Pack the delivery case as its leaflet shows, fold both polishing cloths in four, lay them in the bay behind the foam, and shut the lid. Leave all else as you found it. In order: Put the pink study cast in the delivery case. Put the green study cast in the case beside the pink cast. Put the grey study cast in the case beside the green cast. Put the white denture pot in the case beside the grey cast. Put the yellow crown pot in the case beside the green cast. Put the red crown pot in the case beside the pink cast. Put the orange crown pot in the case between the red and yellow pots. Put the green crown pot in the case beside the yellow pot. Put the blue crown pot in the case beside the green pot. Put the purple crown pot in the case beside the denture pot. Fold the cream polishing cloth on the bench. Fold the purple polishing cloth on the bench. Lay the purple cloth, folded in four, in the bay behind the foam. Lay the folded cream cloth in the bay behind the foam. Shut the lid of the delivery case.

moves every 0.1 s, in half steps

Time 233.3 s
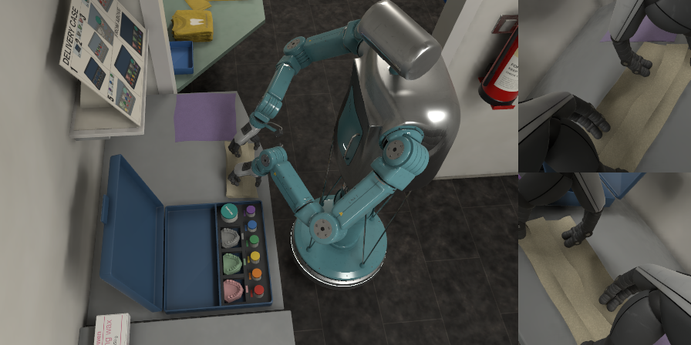C557 R500858501510599503407510466054t515512624i521581625m504582625e547807576 L501858466510599497597490477055t515488624i521419625m504418625e561812401

R497496511500506500500 L500498487499494498500
R495496518500510500500 L500496481499488498500
R496496522500514500500 L501496477500486500500
R497496524500516500500 L501496475500486500500
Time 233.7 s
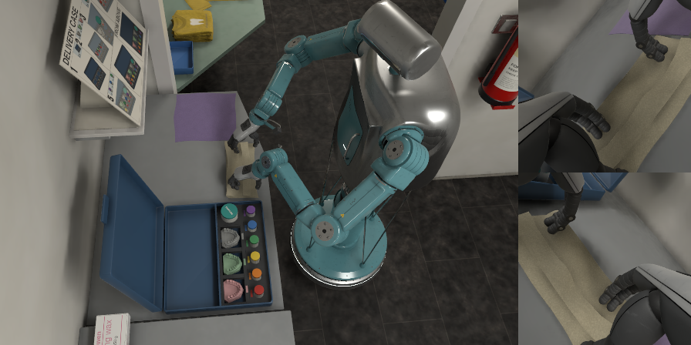C557 R499857505510599503404510473054t515512624i521581625m504582625e548807578 L502857462511599498598489485055t515488624i521419625m504418625e562812399

R495498525500516500500 L500498473500486500500
R495500525500514500500e502494514 L500500473500486500500
R497502526500514500500 L503502474500486500500
R497504526500514500500 L503504474500486500500
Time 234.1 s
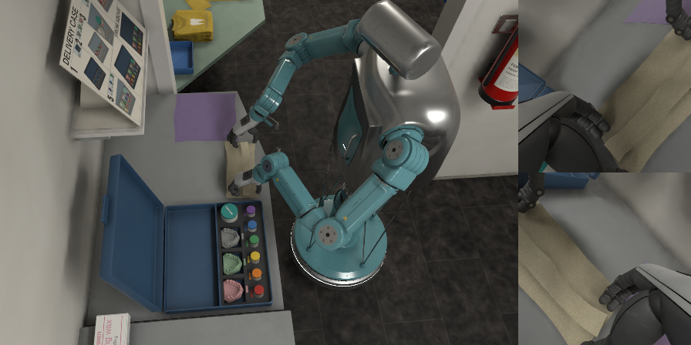C557 R499857511510599501402510484054t515512624i521581625m504582625e549806581 L502857457511599500599489495055t515488624i521419625m504418625e564813397

R499506523500514500500 L503508476500486500500
R500508513 L502510485
R501510504 L503510495500496500500
hold
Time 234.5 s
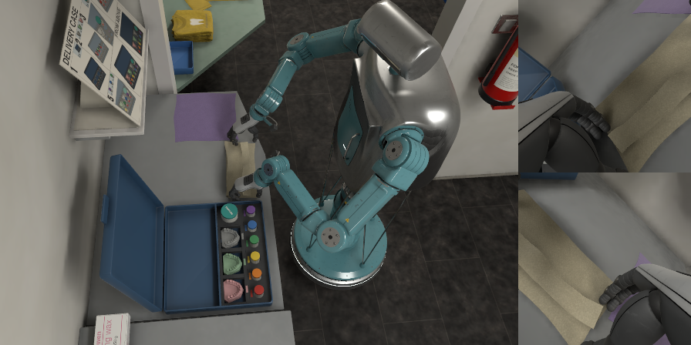C557 R499859513510599501401510489054t515512624i521581625m504582625e550807582 L502859454511599500599489501055t515488624i521418625m504418625e566813395

R500502500
L500502500
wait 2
R502500499 L502502499
R504500501502502499500 L504502501
R509502501 L509500501
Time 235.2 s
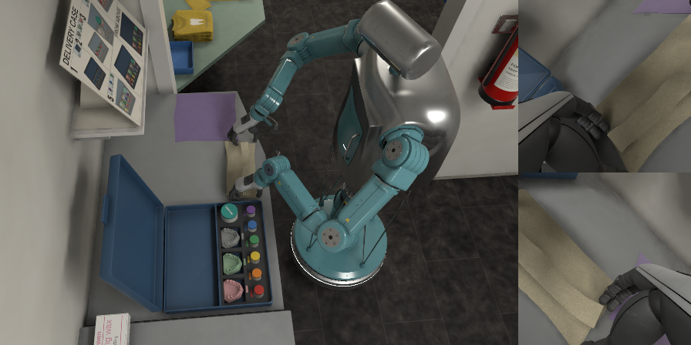C557 R499859513510599501401510489054t515512624i521581625m504582625e551807582 L502859454511599500599489501055t515488624i521418625m504418625e567814395

R510500499 L511500501
R510500499 L509498501e500496494
R511498501 L508498500
R509496501 L506494500
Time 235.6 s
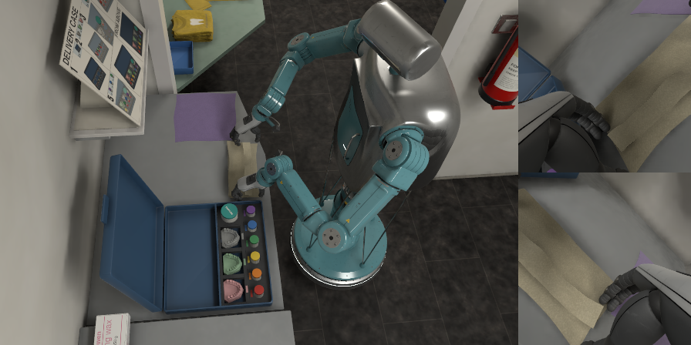C557 R501859513510599501401511489054t515512624i521581625m504582625e551807582 L504859454511599500599489501055t515488624i521418625m504418625e567813394

R506492500 L507492502
R506492500 L507492502
R505492503 L506492500
R507492502 L506494500
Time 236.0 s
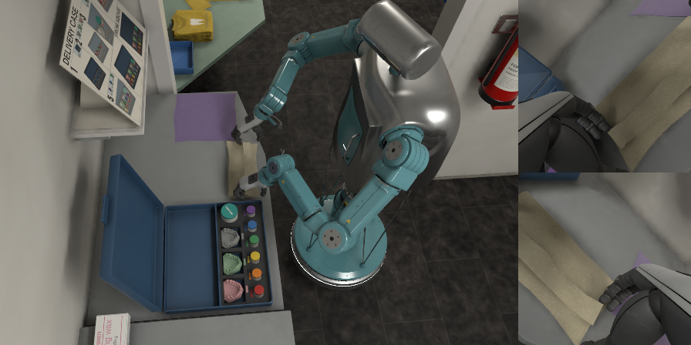C557 R503857513510599501401510489054t515512624i521581625m504582625e551807583 L506857454511599500599489501055t515488624i521418625m504418625e567813394

R506492500 L506492500
R508492500 L507494502
R506494500 L506494500
R506496500 L506496500
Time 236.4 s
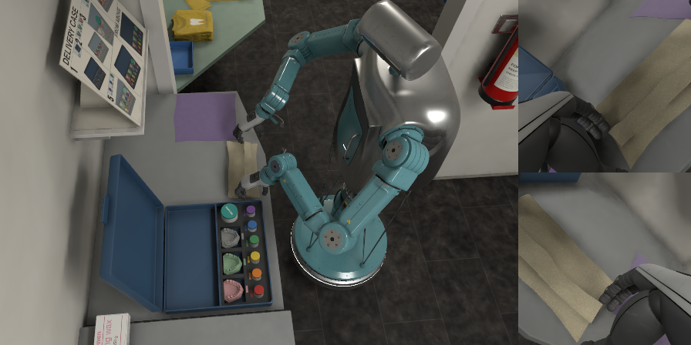C557 R504856513510599502401510489054t515512624i521581625m504582625e552807584 L507856454511599500599489501055t515488624i521418625m504418625e568813393

L504496499
hold
R502500499
L500500500
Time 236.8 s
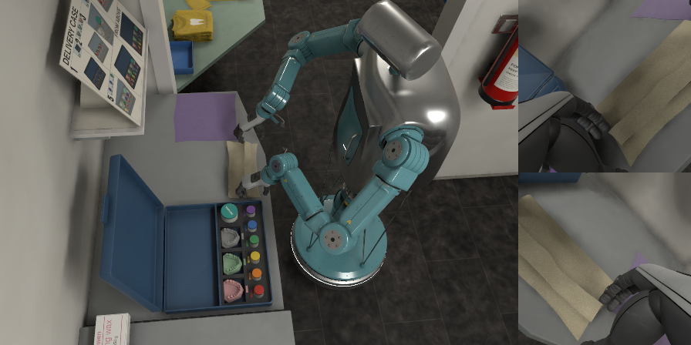C557 R505855513510599502401511489054t515512624i521581625m504582625e552807584 L508856454511599500599489501055t515488624i521418625m504418625e568813393

hold
hold
R500498500 L502500501
R502498501 L504498501
R506496500 L506498500
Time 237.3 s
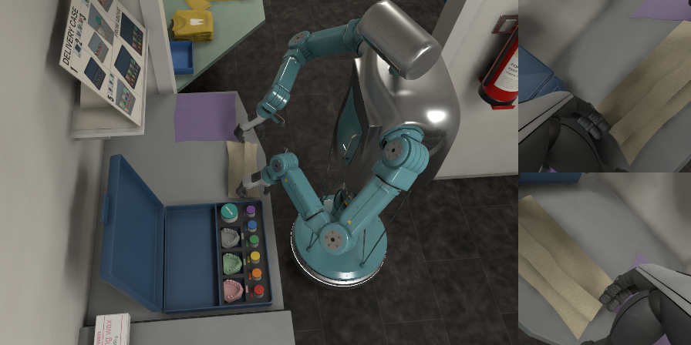C557 R505855513510599501401511489054t515512624i521581625m504582625e552807584 L509855454511599500599489501055t515488624i521418625m504418625e568813393

R508496500 L508496500
R509496501 L511496501
R509496501 L511498501
R509498501 L511500501
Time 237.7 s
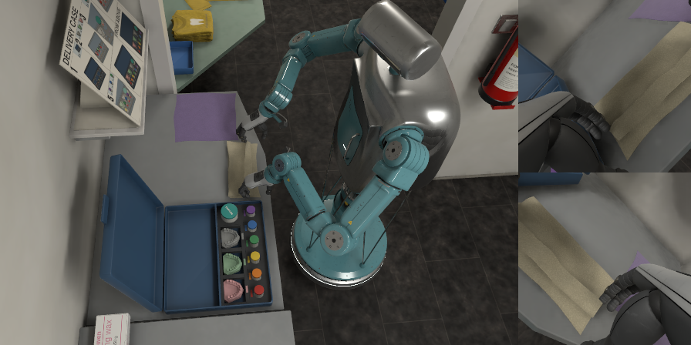C557 R507854513510599501401511489054t515512624i521581625m504582625e552807585 L511855455511599500599489501055t515488624i521418625m504418625e569813393

R509498501 L511500501
R511498501 L509500501
R511500501 L509500501
R509502501 L511502501
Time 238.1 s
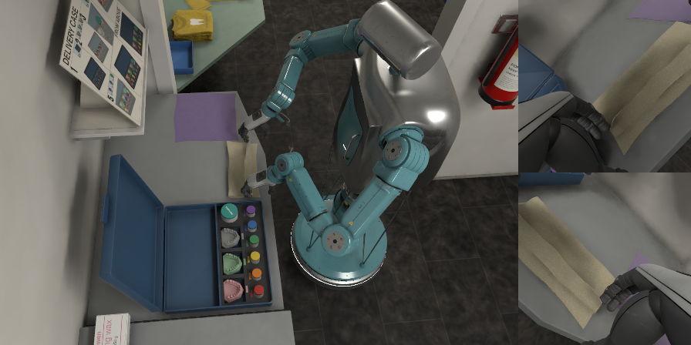C557 R509854514510599501401511489054t515512624i521581625m504582625e553807585 L512855455511599500599489501055t515488624i521418625m504418625e570814392

R509504501 L508502500
R506504500 L506502500
R504502499 L504504501
R502502499
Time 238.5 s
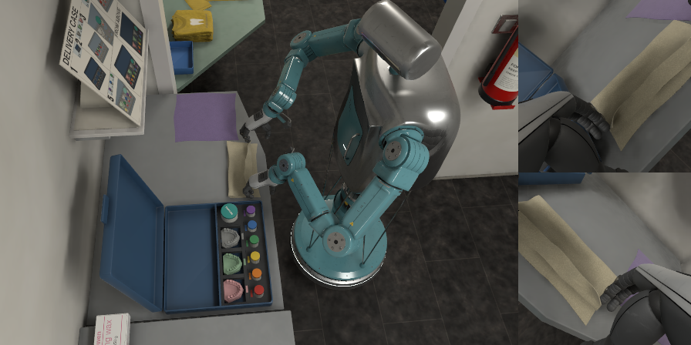C557 R510855514510599502401511490054t515512624i521581625m504582625e554808585 L514855455511599500599489501055t515488624i521418625m504418625e571814392

hold
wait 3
R499500498 L498500501
R499502496 L495500504
R496504495 L494502508
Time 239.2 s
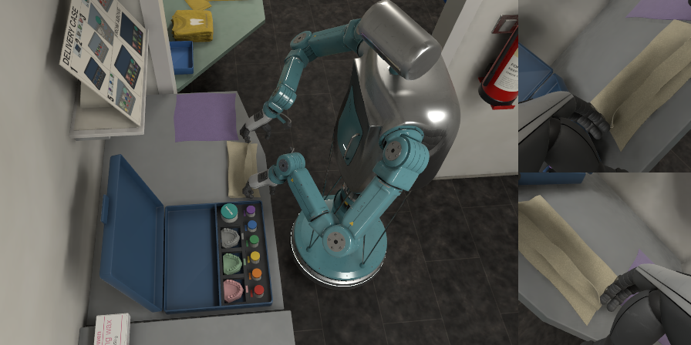C557 R510855513511599502401511489054t515512624i521581625m504582625e554808585 L514855455511599500599489501055t515488624i521418625m504418625e570814392

R496504493 L493502511
R497504490 L493502511
R499504490 L495502510
R499502490 L497500511
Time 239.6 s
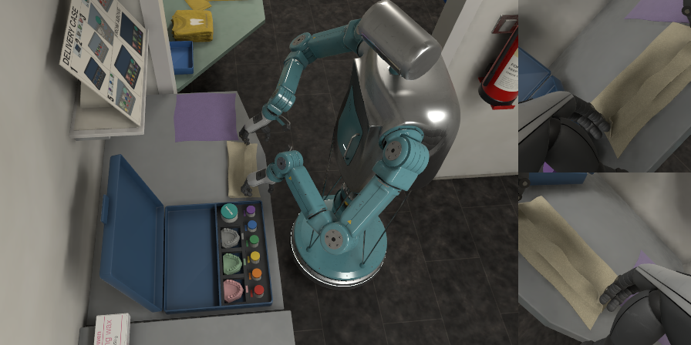C557 R510856512511599502401511489054t515512624i521581625m504582625e553809583 L512856457511599500599489501055t515488624i521418625m504418625e569815394

R499502490 L498500513
R499500490 L498500513
R499500490 L500500513
R501500489 L500500513
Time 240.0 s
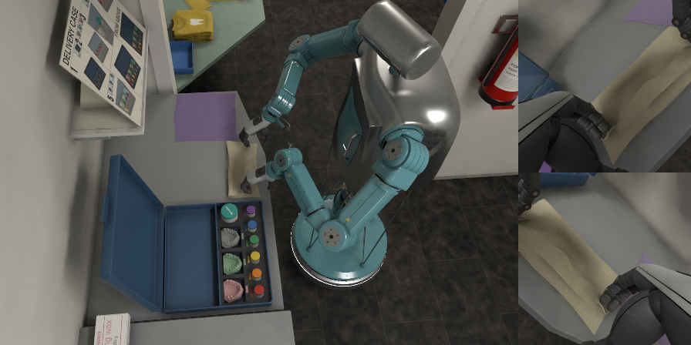C557 R510856509511599501401511489054t515512624i521581625m504582625e552809581 L512856460511599500599489501055t515488624i521418625m504418625e568815397

R501500491 L502500512
R502500493 L501500510
R501500496 L500500506
R501500498
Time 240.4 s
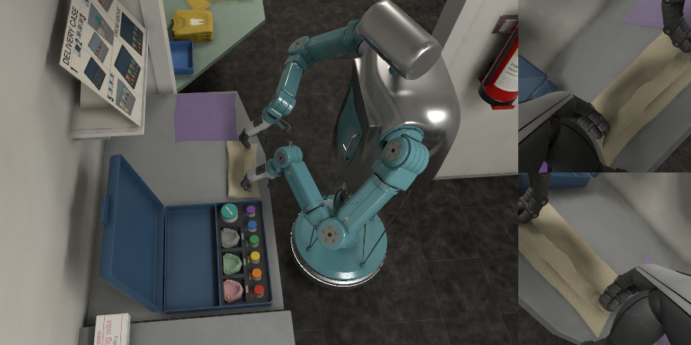C557 R510856508510599502401511490054t515512624i521581625m504582625e552810580 L512856462511599500599489501055t515488624i521418625m504418625e567816399

L501502502
hold
hold
hold
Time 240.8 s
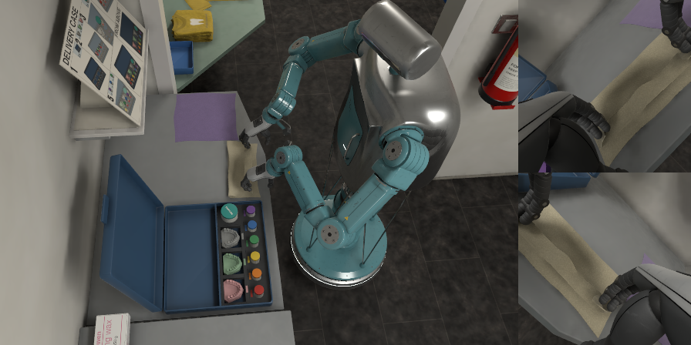C557 R510856508510599502401511489054t515512624i521581625m504582625e552810580 L512856462511599500599489501055t515488624i521418625m504418625e567816399

R489504499498500507500t500504500i500497500m500497500 L489504499500502506500t500496500i500503500m500503500
R480508498497498511500t500509500i500492500m500492500e499498504 L482508497500502513500t500491500i500508500m500508500
R485508500t500512500i500488500m500488500 L487506498t500487500i500512500m500512500
Rt500503500i500495500m500495500 Lt500496500i500505500m500505500
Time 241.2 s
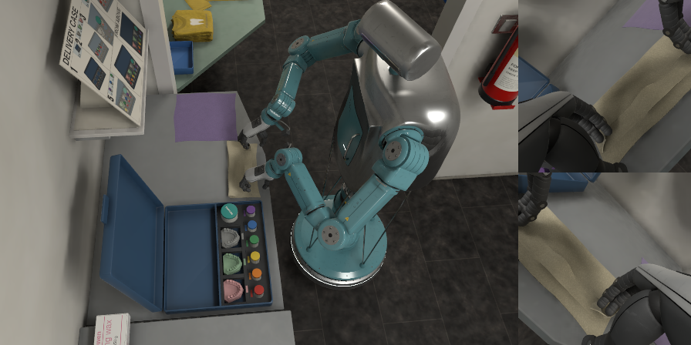C557 R507857508506600500401506488036t515521624i521572625m504573625e552809580 L509857462506600500600494500036t515479625i521428625m504427625e568817398

R498500501t500503500i500498500 Lt500496499i500503499
Rt500499500i500499500m500498500 Lt499500500i500502500m500502500
Rt500503500i500496500m500495500 Lt500497500i500504500m500505500
Rt500504500 Lt500497500
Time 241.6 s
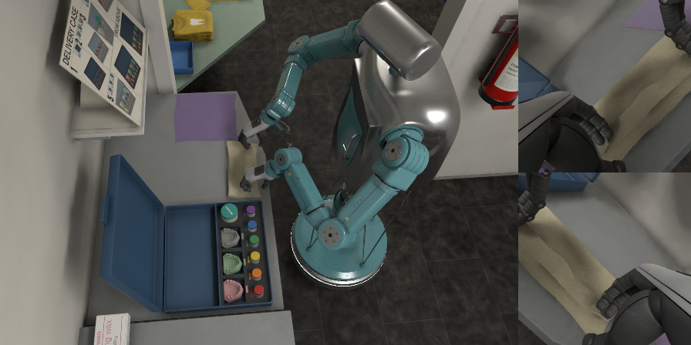C557 R507857508506600500401506488032t515522624i521570625m504570625e552809580 L509857462506600500600494500031t515477624i521431625m504430625e568816398

Rt500501500i500500501m499500500 Li500501500m500501500
Rt500504500i500498500m500499500 Lt500494499i500503499m500502499
R500500500501500502500t500501500m500497500 Lt500496500i500504500m500504500
R496502499499500504500t500504500i500494500m500495500 L496504499499500504500m500505500
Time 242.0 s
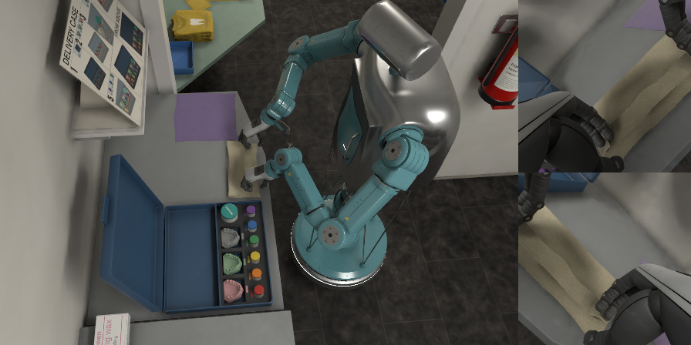C557 R507857508505600501401505489027t516525624i521567625m504567625e552809580 L509857462505600500600495500023t515472624i521434625m504434625e568816398

R491506497500502506500t499504500m500495500 L491506499500498506500t500498501i500503501
R491506497500502506500i500495500m500495500 L491508497500498506500t500497500i500504500m500505500
R491506497500500506500t500504500i500494500m500495500 L491506497500500506500t500496500i500505500m500505500
R495504497t500504500i500494500m500495500 L495504497t500496500i500505500m500505500
